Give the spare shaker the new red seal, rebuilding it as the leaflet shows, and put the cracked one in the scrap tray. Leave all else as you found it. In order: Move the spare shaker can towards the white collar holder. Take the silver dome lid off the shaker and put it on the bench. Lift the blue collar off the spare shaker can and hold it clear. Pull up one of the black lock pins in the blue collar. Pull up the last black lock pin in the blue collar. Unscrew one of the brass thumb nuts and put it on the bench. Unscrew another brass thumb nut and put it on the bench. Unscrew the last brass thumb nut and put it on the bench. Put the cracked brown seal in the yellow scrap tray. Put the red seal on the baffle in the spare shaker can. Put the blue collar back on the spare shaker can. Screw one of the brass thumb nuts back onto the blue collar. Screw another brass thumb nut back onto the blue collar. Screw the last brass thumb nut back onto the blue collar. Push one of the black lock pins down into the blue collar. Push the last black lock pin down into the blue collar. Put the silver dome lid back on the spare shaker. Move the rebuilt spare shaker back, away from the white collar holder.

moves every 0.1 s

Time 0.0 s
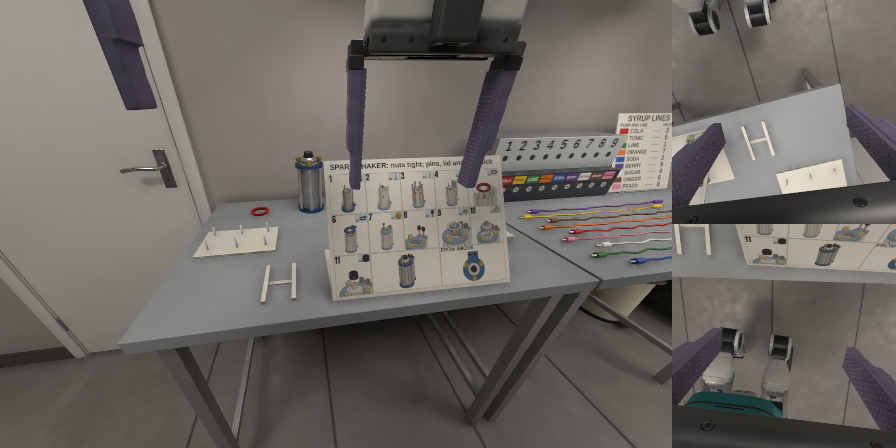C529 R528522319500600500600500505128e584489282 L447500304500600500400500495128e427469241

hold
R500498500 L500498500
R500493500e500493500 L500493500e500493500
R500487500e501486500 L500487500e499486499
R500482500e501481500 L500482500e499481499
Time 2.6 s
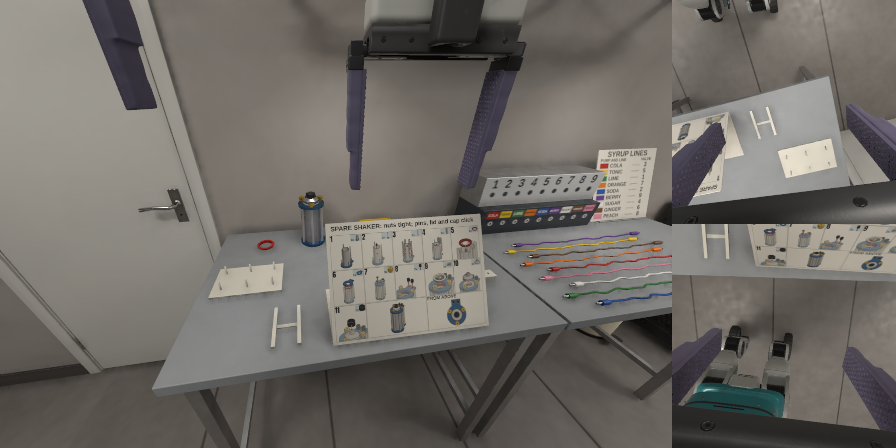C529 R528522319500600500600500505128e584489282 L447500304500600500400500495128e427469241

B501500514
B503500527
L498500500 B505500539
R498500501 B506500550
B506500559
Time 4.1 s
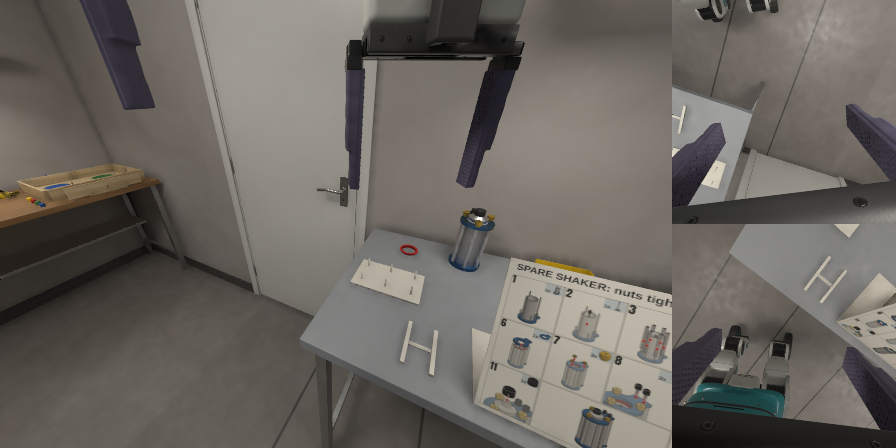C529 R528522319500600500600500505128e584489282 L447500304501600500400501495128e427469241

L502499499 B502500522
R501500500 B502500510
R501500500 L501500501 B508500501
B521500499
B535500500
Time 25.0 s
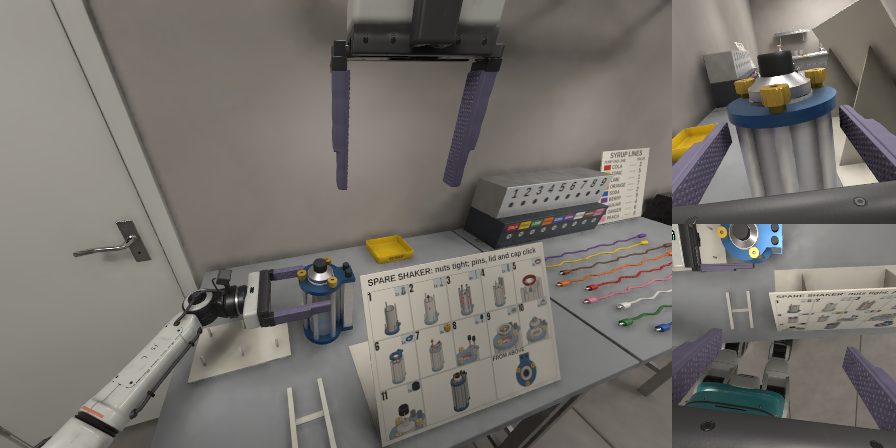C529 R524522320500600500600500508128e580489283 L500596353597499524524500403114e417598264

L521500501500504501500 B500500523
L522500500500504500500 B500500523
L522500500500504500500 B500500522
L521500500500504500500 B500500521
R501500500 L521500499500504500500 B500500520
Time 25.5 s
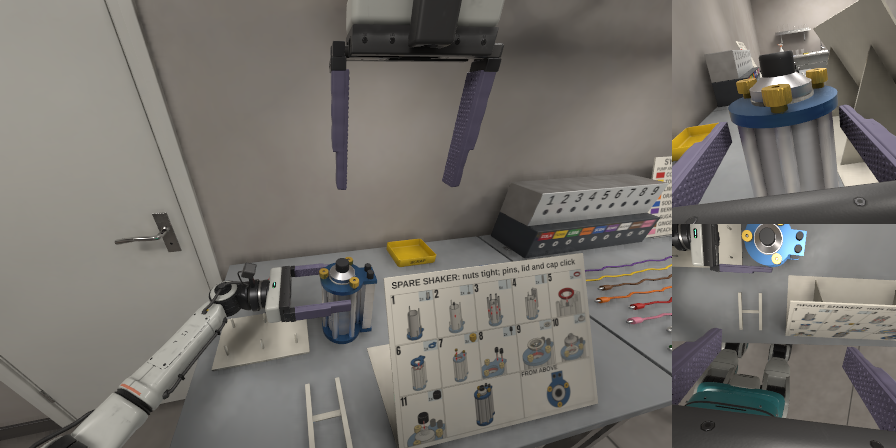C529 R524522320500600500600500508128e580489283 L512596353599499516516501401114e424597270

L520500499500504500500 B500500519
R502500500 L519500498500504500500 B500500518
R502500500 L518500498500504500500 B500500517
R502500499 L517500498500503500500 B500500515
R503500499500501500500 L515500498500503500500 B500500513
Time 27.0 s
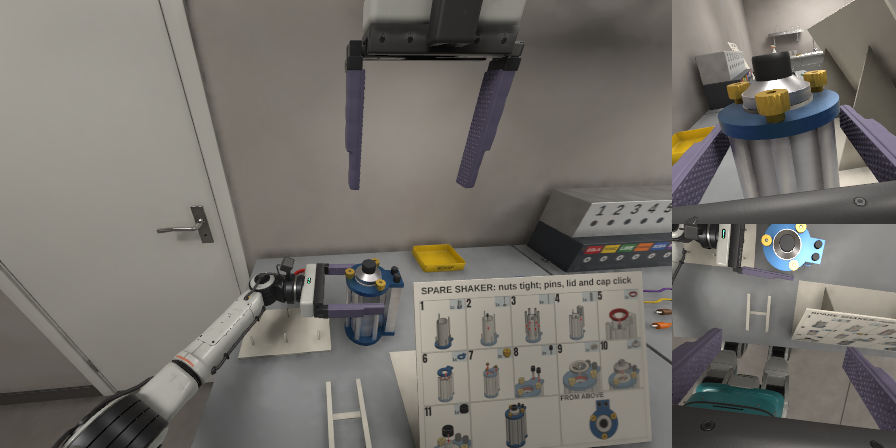C529 R528522319500600500600500506128e583489282 L530596351600499503503501400114e438592279

R500501503500501500488 L501496500
R499503508500503500460e496497499 L503492500
R497512516500506500460e494496498 L503490500500501501500
R497521523500509500460e492498500 L502491500
R497532529500512500460e493506507 L502495500
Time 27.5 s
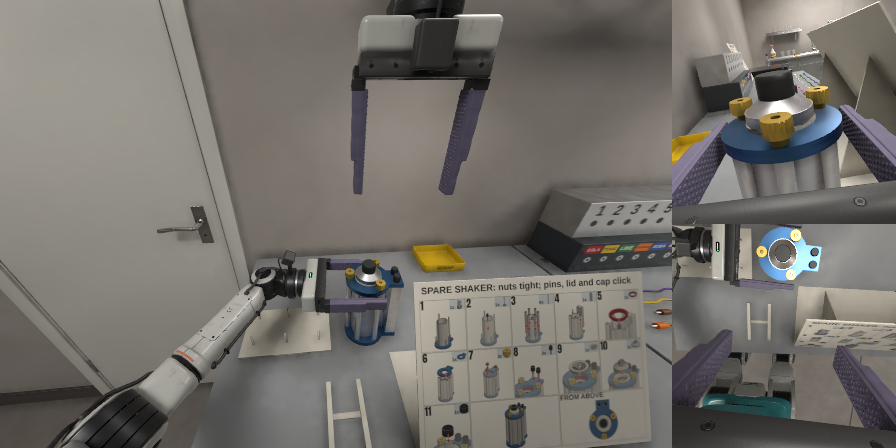C529 R527527326500600500600500497096e581488282 L531592351600500502502501400114e437591280

R496542533501514500472e494514514 L501499500499500500500
R496548533501515500500e495518517
R496550532500516500500e494521517 L500500500500500500479
R496551530501517500500e493521517
R496551528501516500500e493522515
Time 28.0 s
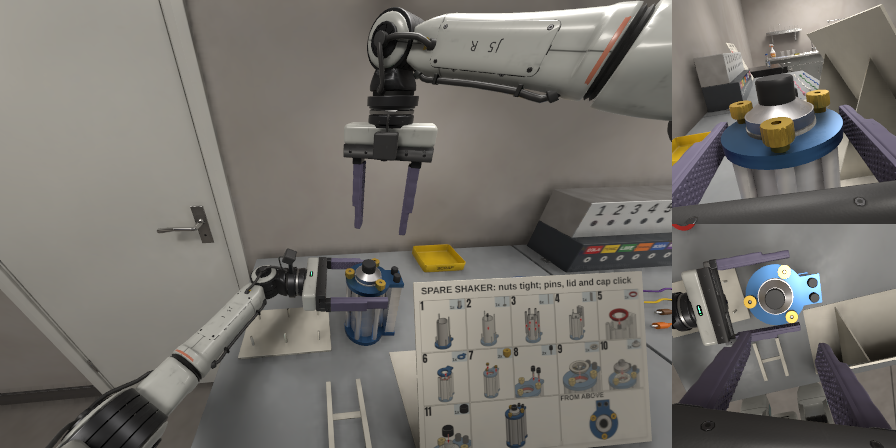C529 R525553343501600499594499467068e576498291 L532591351600500502502500400114e437591280

R497547524501513501500e494521514
R497542518501510501500
R499529511501507500500
R500517505
R499507502 L500500500500500500490
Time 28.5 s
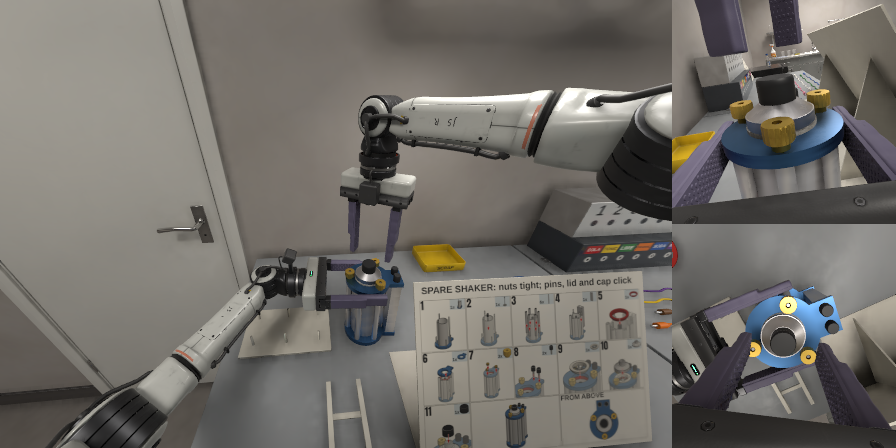C529 R524573352500600500588500452068e574507296 L532591351600500502502500400101e437591280

R500502500
hold
hold
hold
R500502500
R500505501
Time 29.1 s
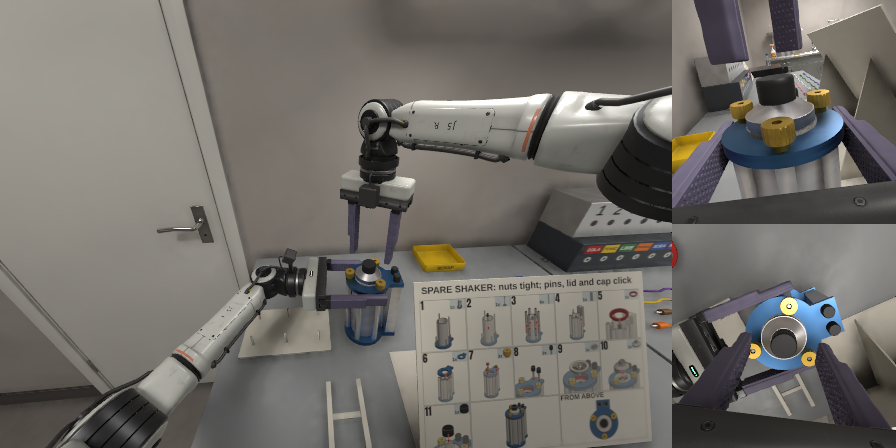C529 R524574352500600500588500452068e574507296 L532591351600500502502500400101e437591280

R501511501
R501516500
R500520500
R499521500
R500518500
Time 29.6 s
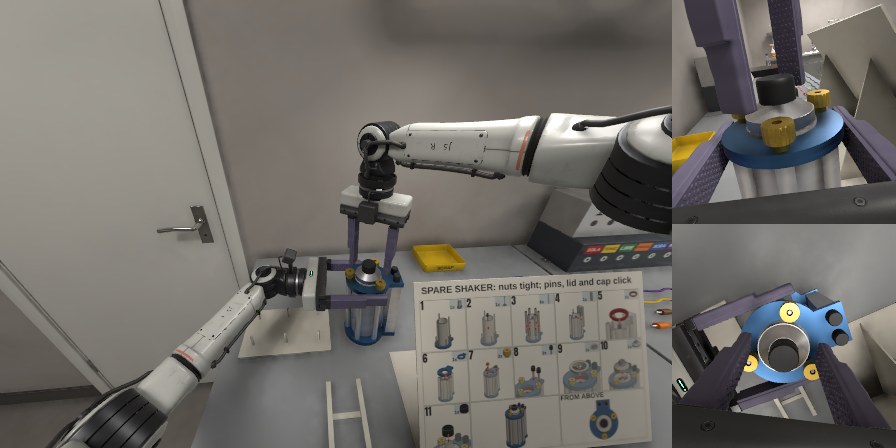C529 R524583352500600500588500452068e575511298 L532591351600500502502500400101e437591280

R500513500
R500507499
hold
R500500500
R500500500500501500478
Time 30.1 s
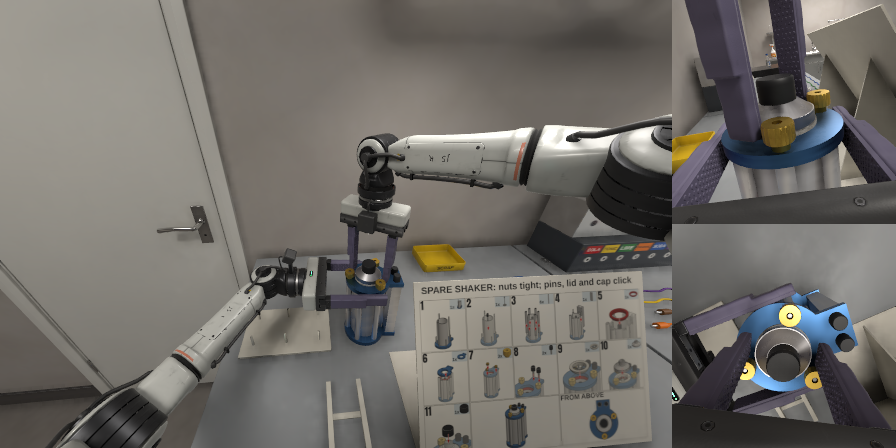C529 R524586352500600500588500452068e576513298 L532591351600500502502500400101e437591280

hold
hold
hold
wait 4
R500497500
R500494500
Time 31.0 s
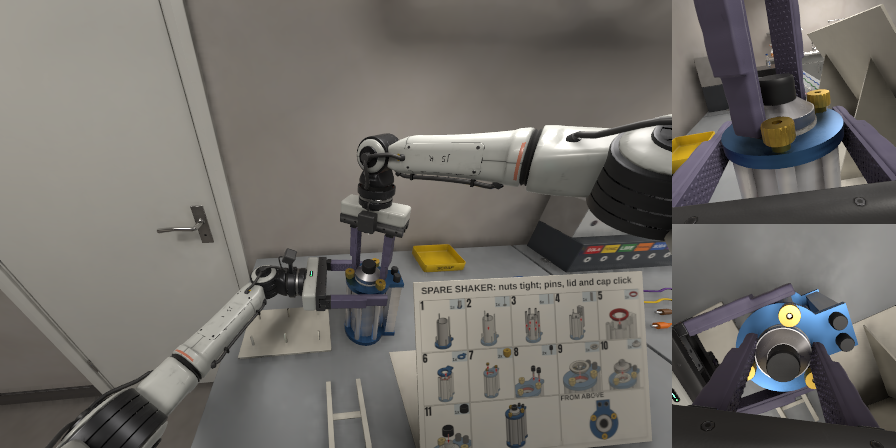C529 R524586352500600500587500451056e576513298 L532591351600500502502500400101e437591280

R500488500500499500500
R499486498500498500500
R498484489500492500500e504488494
R496482477500484500500e510485492
R491484464499474500500e515486490
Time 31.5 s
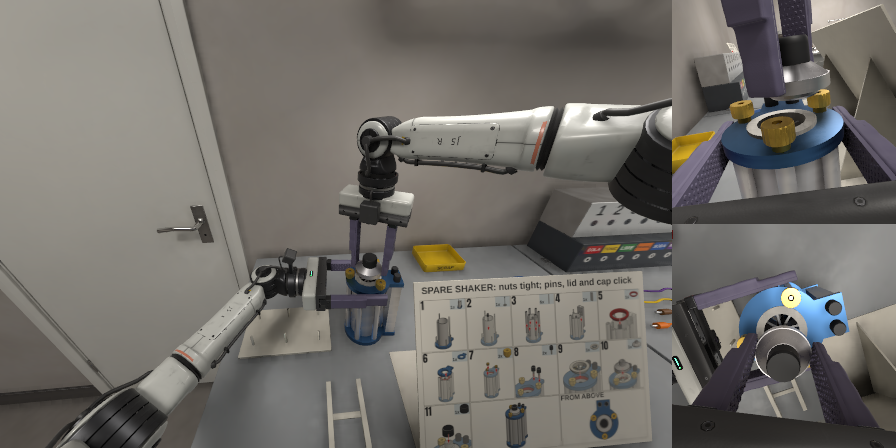C529 R523578347500600501593500463056e578508296 L532591351600500502502500400101e437590280

R485488453499465500500e514488491
R479495449499461500500e509492493
R473503451499459500500e500497498
R467514456499459500500e489503504
R464524461499460500500e481509509
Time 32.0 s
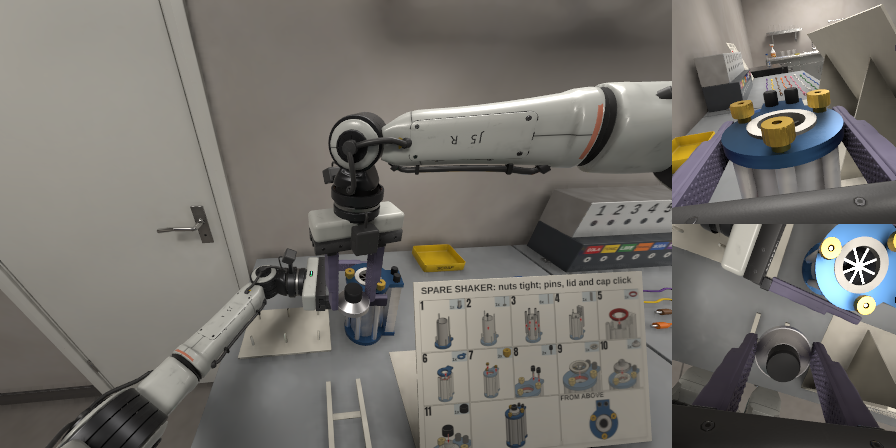C529 R510578321500600501593500536056e580504294 L532591351600500502502500400101e437590280

R463532468499464500500e475515512
R463538475500469500500e471518512
R465543481500479501500e468521511
R467546486500488501500e467524510
R468548490500494501500e466526508
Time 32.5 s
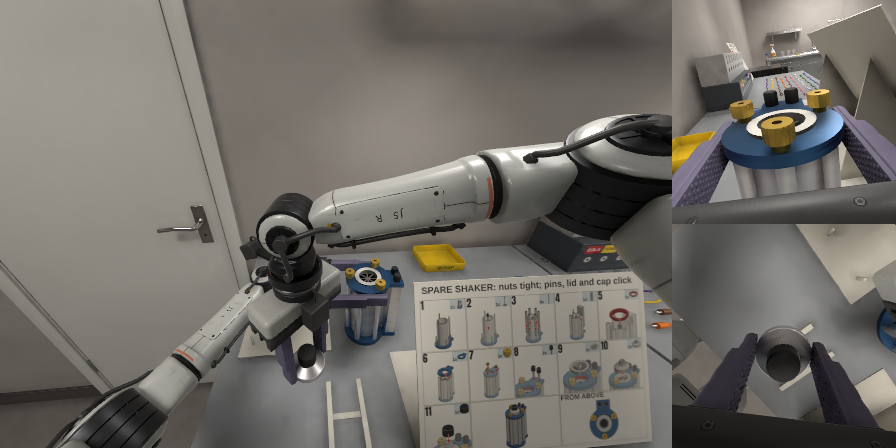C529 R491600307500600500564500577056e563515300 L532591351600500502502500400101e437590280

R470550492e466527505
R474548495
R479542497
R487530499
R494518500
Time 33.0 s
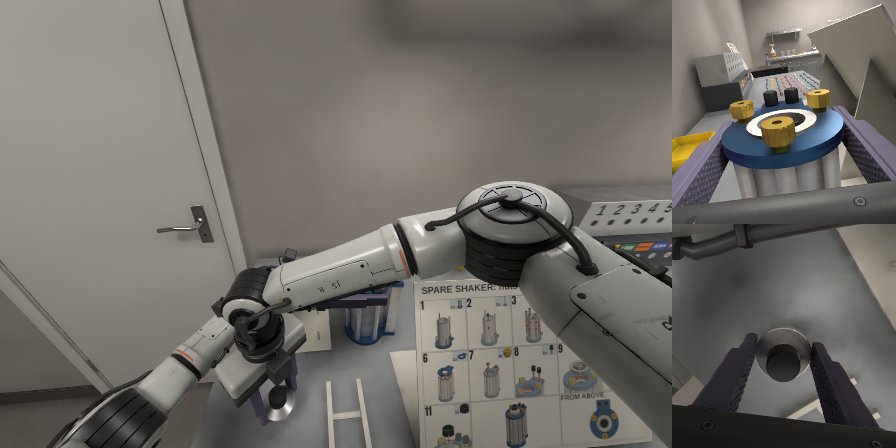C529 R478624304500600500563500578056e548529301 L532591351600500502502500400101e437590280

R498508501
hold
hold
hold
R500502500
R500504500
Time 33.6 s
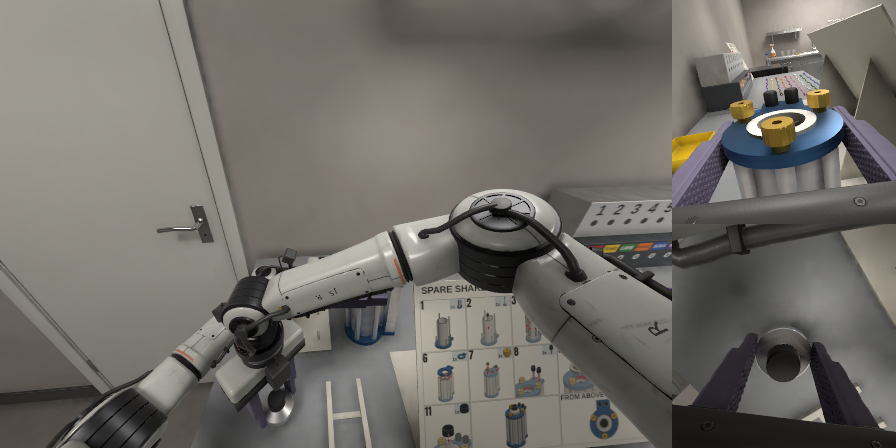C529 R477626304499600500563500577056e547530301 L532591351600500502502500400101e437590280

R500507500
R500508500
R500507500
R500505500
hold
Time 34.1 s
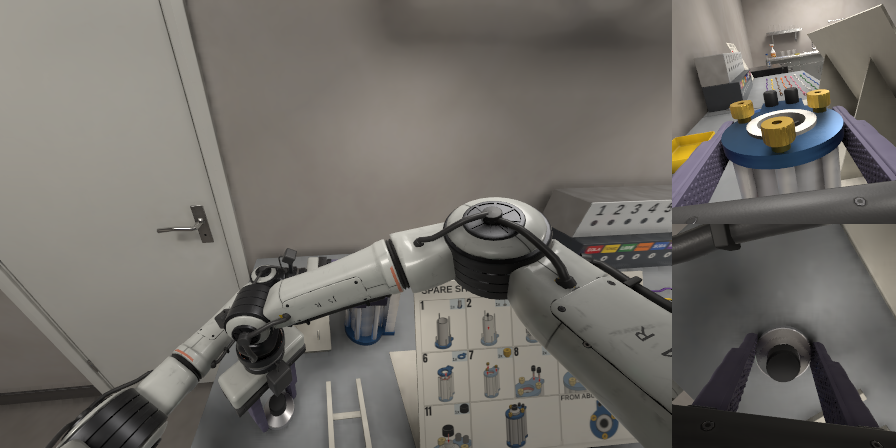C529 R477630304500600500563500577056e546532301 L532591351600500502502500400101e437590280

hold
R500500500500500500516
hold
hold
hold
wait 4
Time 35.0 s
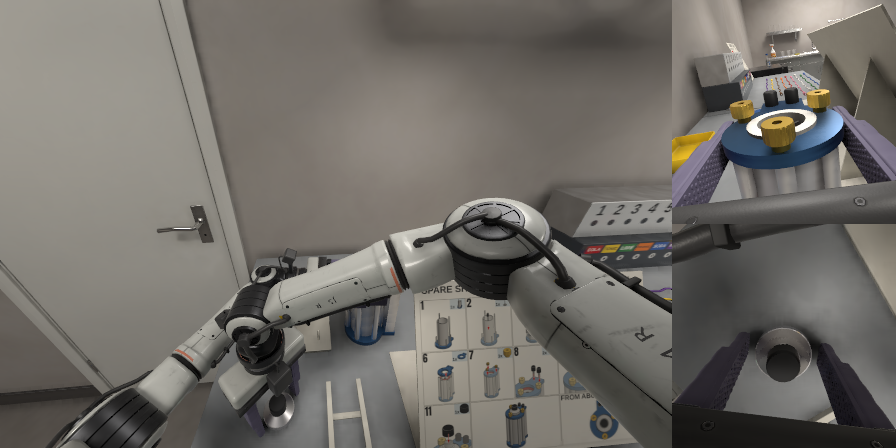C529 R477630304500600500563500577072e546532301 L532591351600500502502500400101e437590280

R500496500
R500490500
R501481501
R503472503500502500496
R508464506500505500500
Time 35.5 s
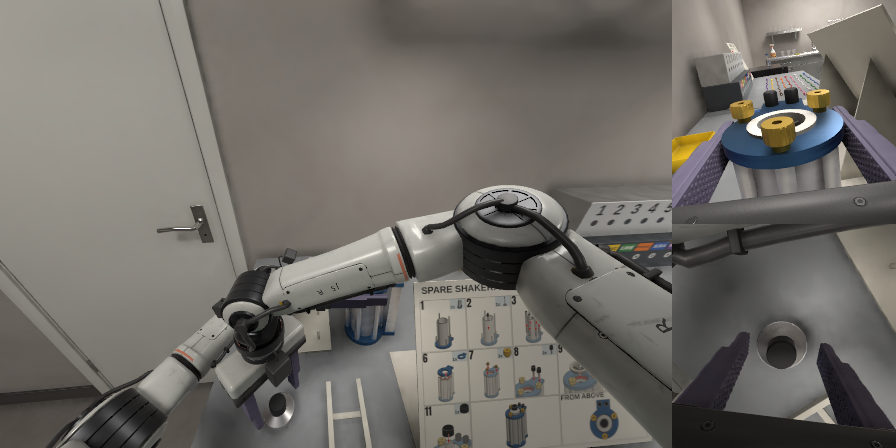C529 R478622305499600500564500577072e548528301 L532591351600500502502500400101e437590280

R514457511500507499490e517474498
R519452515499510499500e521470496
R523450518499512499483
R526450520500513499500
R527450522500513500492
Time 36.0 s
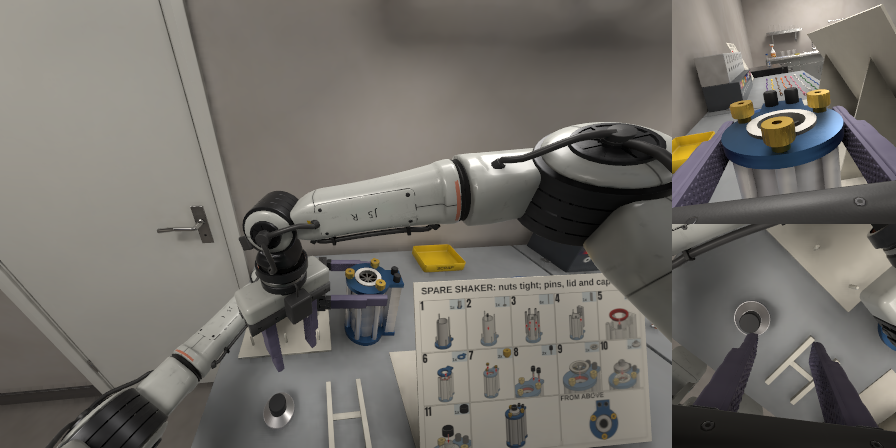C529 R489596314500600500578500562055e561513299 L532591351600500502502500400101e437591280

R529452523500513500500
R530454524500513499490
R532456526499513499500
R535460528499513500492e518486491
R538466531500513500500
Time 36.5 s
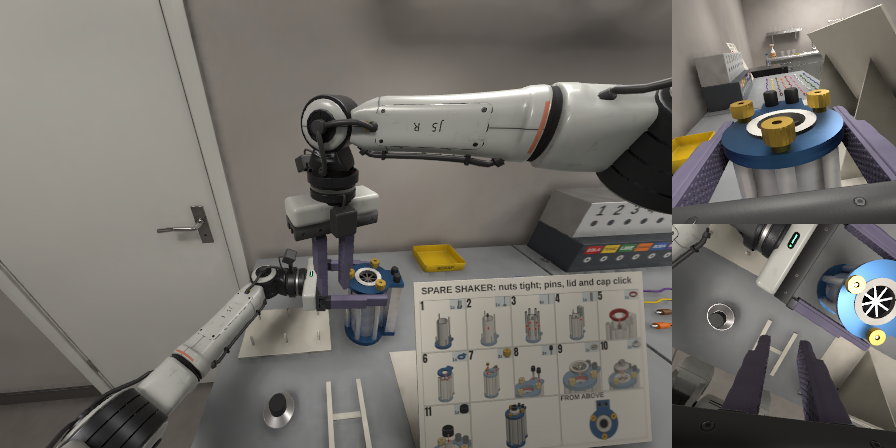C529 R506570328499600499591501541029e574504295 L532591351600500502502500400101e437591280

R540472532501513499497
R542483534500513499500
R544495535500513499500
R542512533500513499500
R537525530501513500500
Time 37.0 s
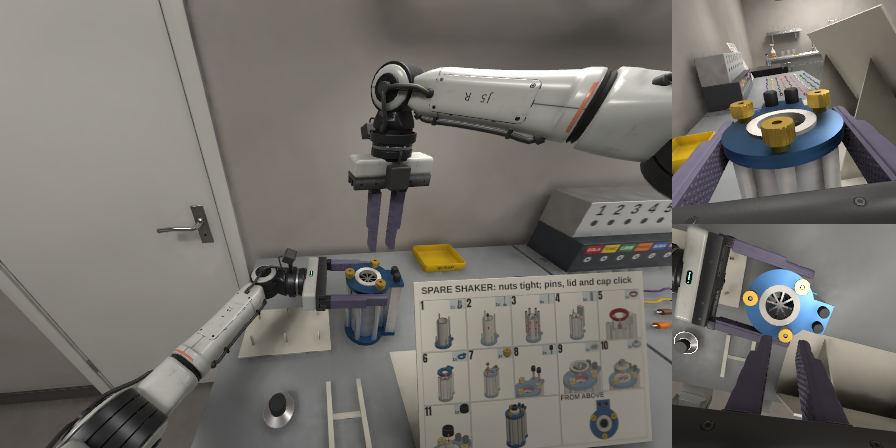C529 R529564347500600499599500516026e582506294 L532591351600500502502500400101e437590280

R528535523501511500500e512514504
R519537515500509499500
R510528508501506499500
R504518504
R502508501
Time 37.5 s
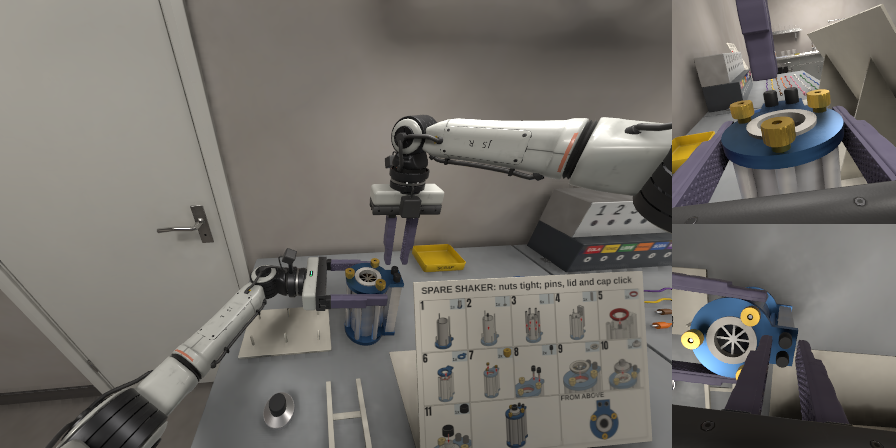C529 R539580355500600500600500502026e586513296 L532591351600500502502500400101e437590280

R500503500500500500500
hold
hold
R500501500
R500503500
R501507499
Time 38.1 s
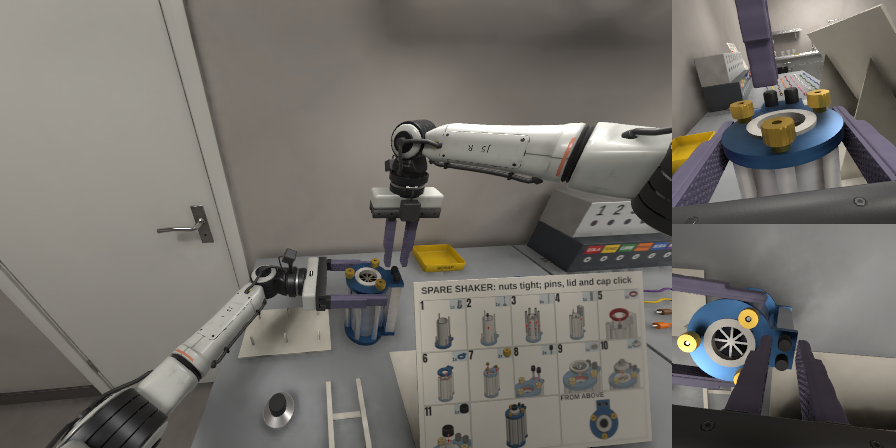C529 R539581355500600500600500502026e586513297 L532591351600500502502500400101e437590280

R501511499
R501512500
R500510500
hold
R500501500
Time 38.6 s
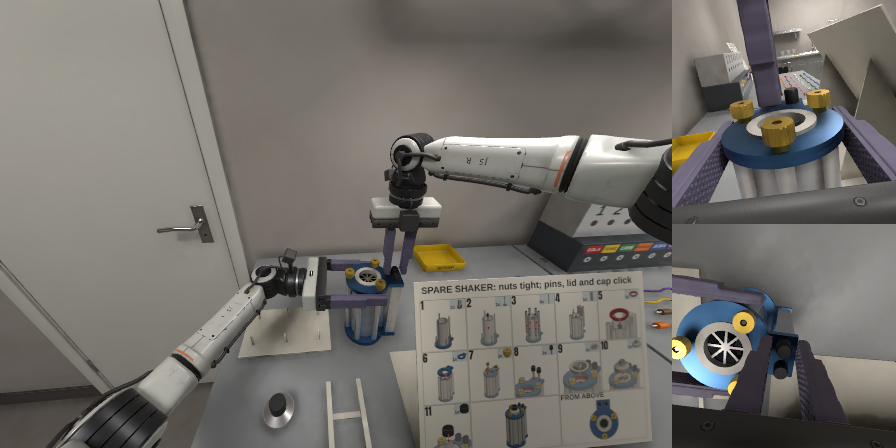C529 R539586354500600500600500502026e587515297 L532591351600500502502500400101e437590280

R500500500500500500482
hold
hold
hold
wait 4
R500497500
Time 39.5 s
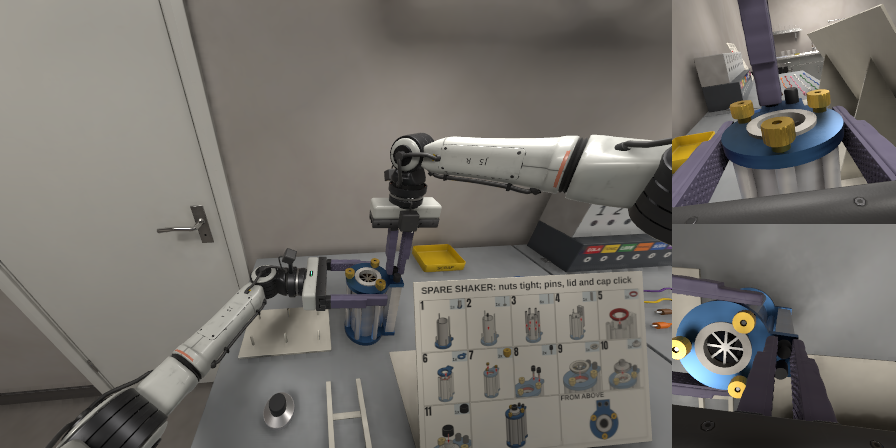C529 R539586354500600500600500502014e587515297 L532591351600500502502500400101e437590280

R500494500
R500491500
R500488500
R500488500
R500486500
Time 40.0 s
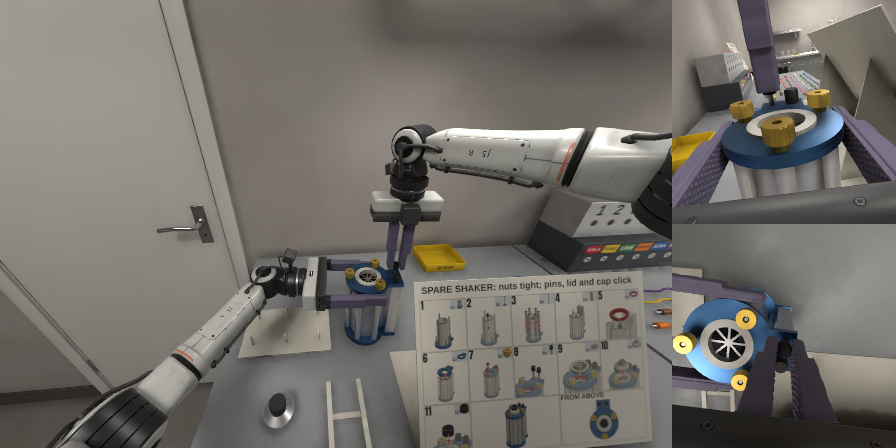C529 R539582354500600500600500502014e587514297 L532591351600500502502500400101e437590280

hold
hold
R500505500
R500506500
R500504500
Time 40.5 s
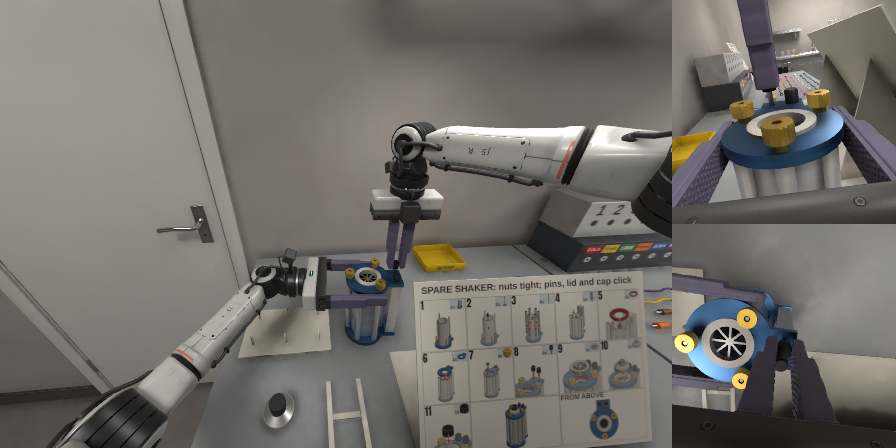C529 R539582354501600500600499502014e587514297 L532591351600500502502500400101e437590280

R500503500
hold
hold
R500501500500500500514
R500500500500500500511
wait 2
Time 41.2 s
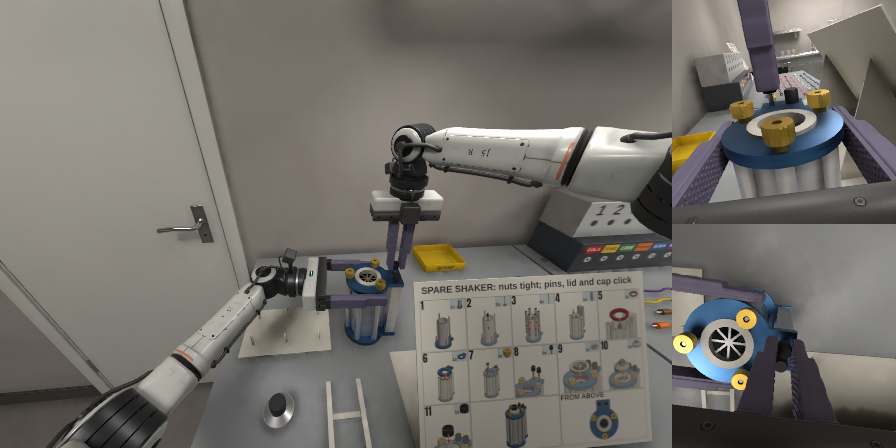C529 R539583354501600500600499502024e587514297 L532591351600500502502500400101e437590280

hold
hold
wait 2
R500502497
R500504494
R500506491
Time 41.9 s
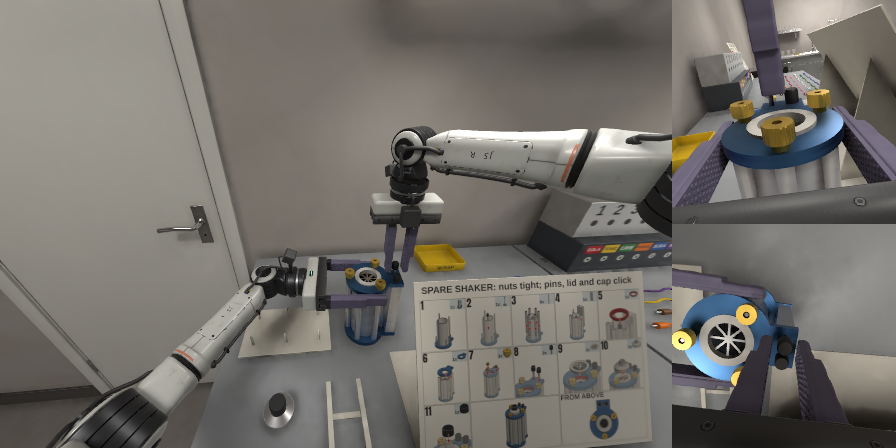C529 R539584353501600500600499502025e588514296 L532591351600500502502500400101e437590280

R500508489
R500507490
R500505492
hold
hold
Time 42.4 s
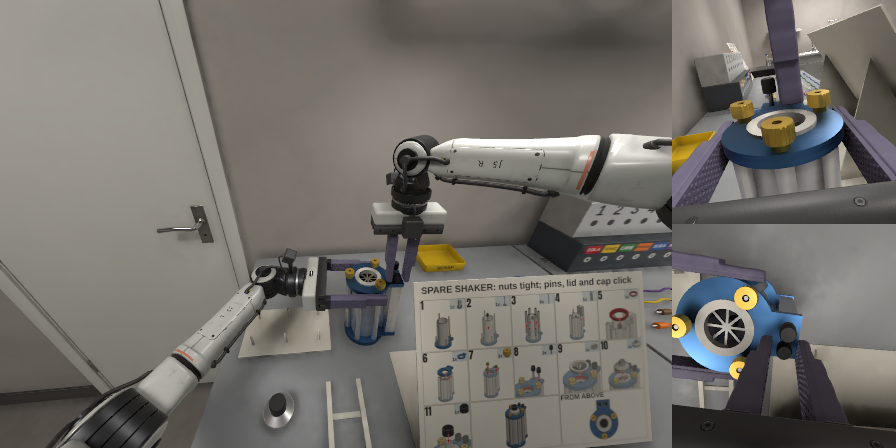C529 R539587349501600500600499502025e592514295 L532591351600500502502500400101e437590280

R500500500
R500500500500500500483
hold
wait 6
R500497500
R500494500
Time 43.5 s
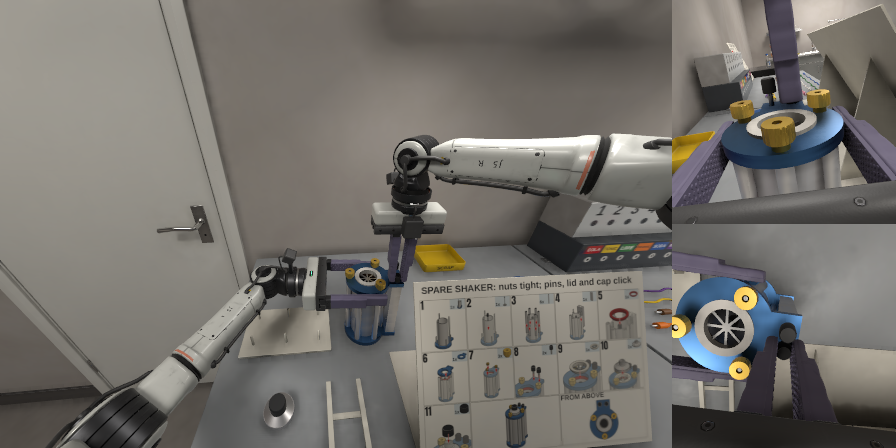C529 R539587349501600500600499502014e592514295 L532591351600500502502500400101e437590280

R500491500
R500488500
R500488500e498492498
R500487500
R500492500
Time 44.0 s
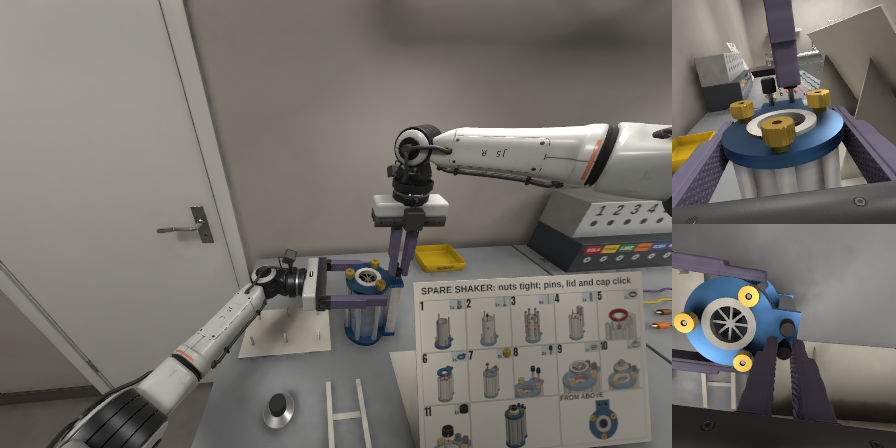C529 R539582349500600500600500502014e591512295 L532591351600500502502500400101e437591280

hold
R500504500
R500505500
hold
hold
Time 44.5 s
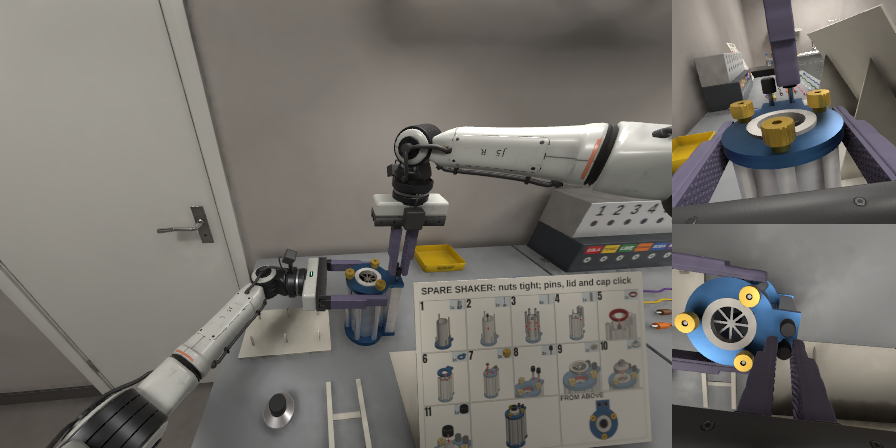C529 R539582349501600500600499502014e591512295 L532591351600500502502500400101e437591280

hold
R500497500
hold
hold
hold
R500503500500500500514
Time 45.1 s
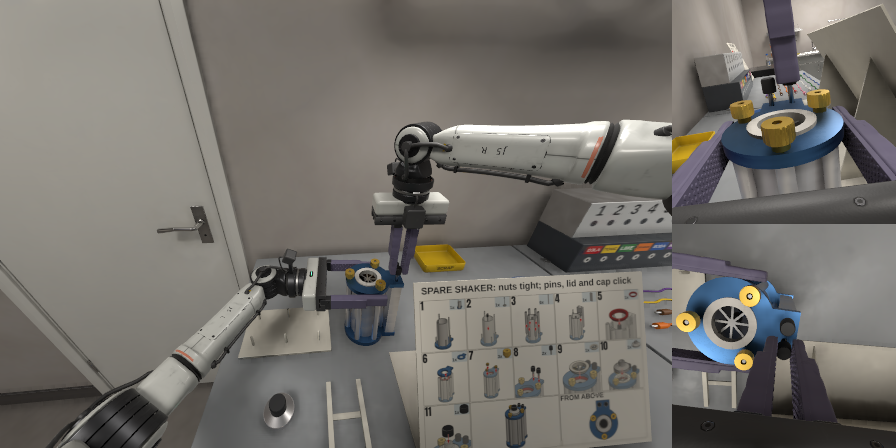C529 R539582349501600500600499502014e591512295 L532591351600500502502500400101e437591280

R500503500500500500511
hold
hold
hold
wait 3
R500498500500501500500
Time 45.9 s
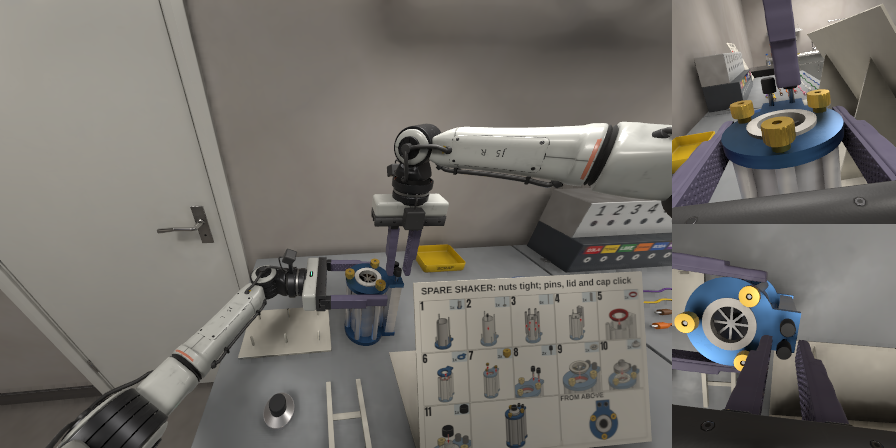C529 R539582349501600500600499502025e591512295 L532591351600500502502500400101e437591280

R500495500500503500500
R499491500500511501500
R498489501500522501500
R498492502499535500500
R497495503499545500505
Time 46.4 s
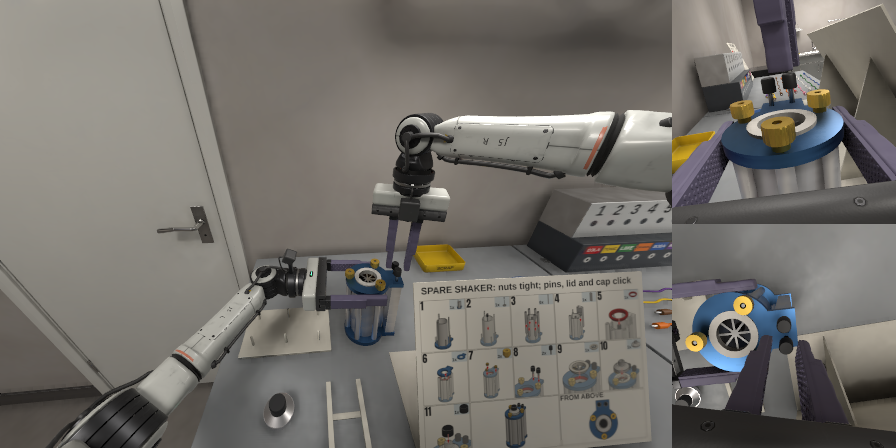C529 R538578349500600500595500468025e589510294 L532591351600500502502500400101e437591280

R497497504500549500500e491491499
R497498504500551500500e491490498
R496499504500552500497e491493499
R496499504500552500500e491494499
R497499504500551500500e491494499
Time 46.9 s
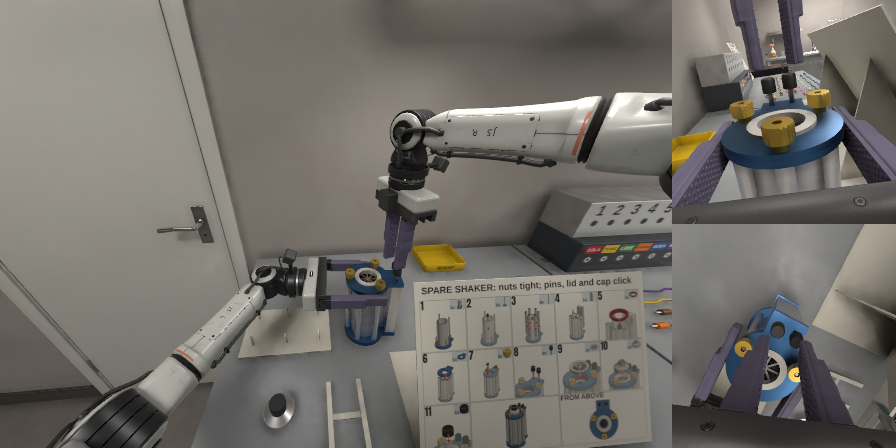C529 R537577351500600499526499404029e584506294 L532591351600500502502500400101e437591280

R497498504500551500500e491493499
R496499504500552500500
R496500504500552500500
R496500504500551500500e493500501
R496499505500551500500e493501502
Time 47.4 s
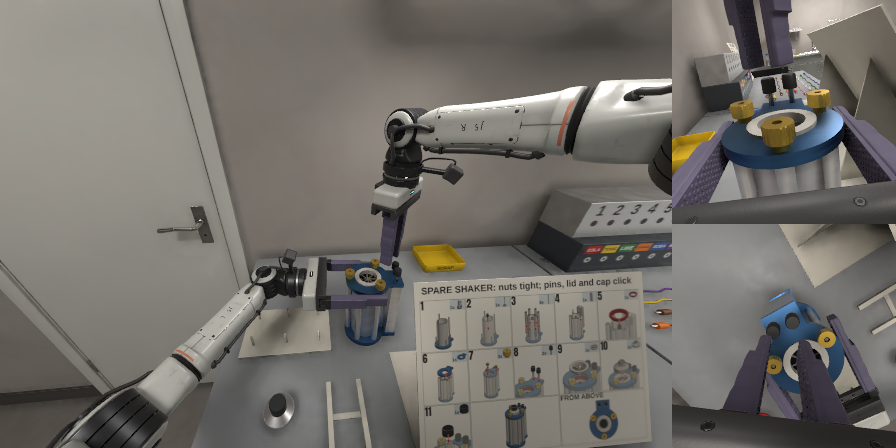C529 R535576354499600499433499425028e579504294 L532591351600500502502500400101e437591280

R496500504500552500505e494502503
R497500504500552499500e495502502
R497500504500551499500e494502502
R496501504500552500500e495503502
R496501504500552500500e494502502
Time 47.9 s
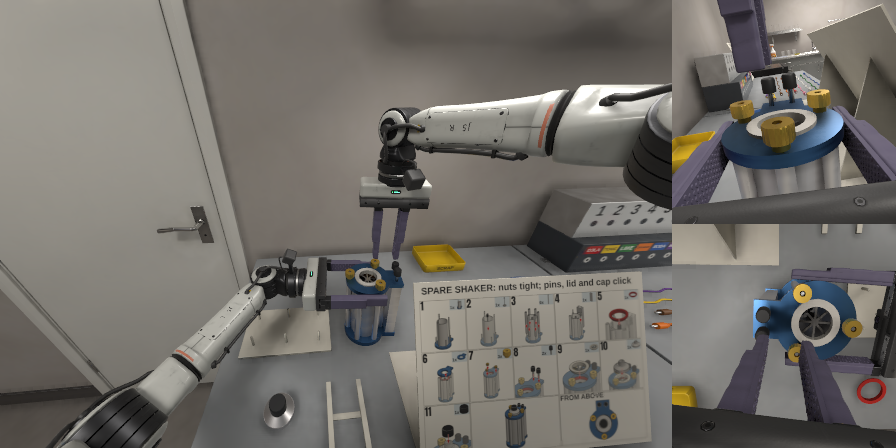C529 R532577356500600500401500516033e576505295 L532591351600500502502500400101e437591280

R496500504500551500497e495504503
R496501504500552500500
R497502504500552500500
R497501504500552500500e494503503
R496501504500551499500e494504502
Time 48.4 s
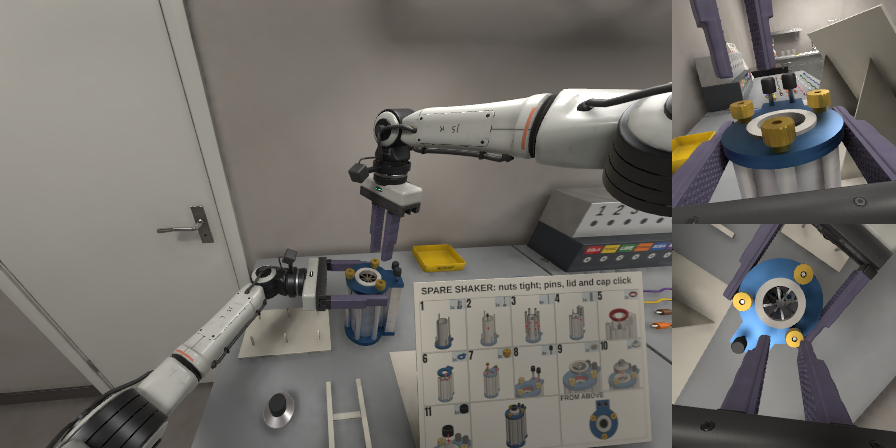C529 R530577358499600500460500592030e573506296 L532591351600500502502500400101e437591280

R497502504500551499500e495506503
R497502504500550500500
R497505503500543500500
R497508502500534500500
R499509502500522500500
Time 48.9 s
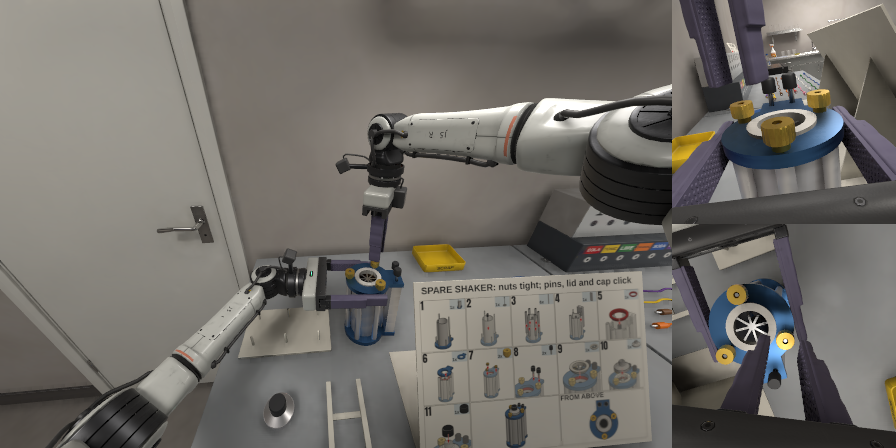C529 R529579360500600500543500590030e569508297 L532591351600500502502500400101e437591280

R500508501500510500500
R499505500500503500500
hold
R500500500
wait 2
R500500500
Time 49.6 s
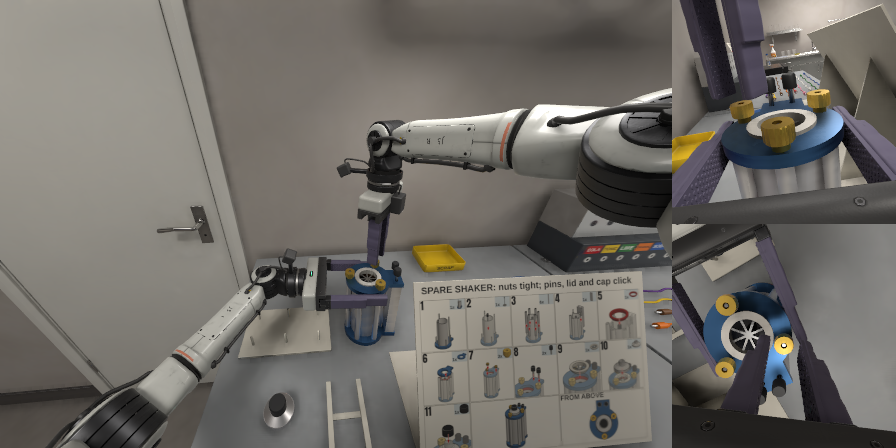C529 R528582360500600500551500586030e569509297 L532591351600500502502500400101e437591280

R500502500
R500506500
R500509500
R500509500
R500508500
